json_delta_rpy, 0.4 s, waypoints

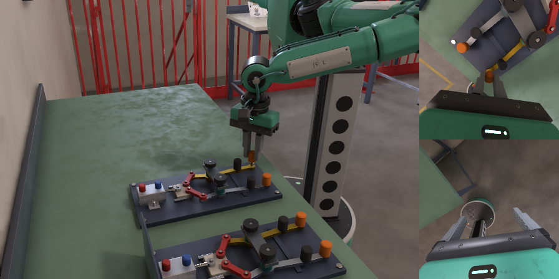R 456 -321 1144, -1 0 -100, -9 -100 0, 110. L 317 580 922, 0 0 -100, 81 -58 0, 19. Base. Camera 472 1393 1397, -5 -88 -47, -100 6 0

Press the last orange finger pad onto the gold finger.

{"right": {"position": {"x": 0.1, "y": 0.1, "z": 0.0}, "rotation": {"roll": 0.0, "pitch": 0.0, "yaw": 0.7}}, "left": {"position": {"x": 0.6, "y": -2.2, "z": -0.9}, "rotation": {"roll": 0.0, "pitch": 0.3, "yaw": 0.1}, "grip": 0.00}, "base": {"forward": -0.1, "left": 0.9, "turn_left": 0.0}}
